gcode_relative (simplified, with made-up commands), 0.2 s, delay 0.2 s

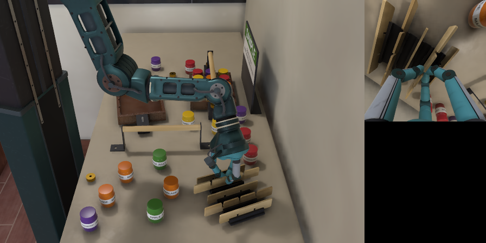R 474 -11 884, 0 0 -100, -66 76 0, 0, tips 0 -11 152, 5 3 151, -5 3 151. Base. Camera 608 -783 1632, -26 77 -59, 95 31 -1

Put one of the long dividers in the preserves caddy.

G91 G1 X-23.8 Y16.8 Z31.1 A-0.1 B0.1 C4.6 S38.7
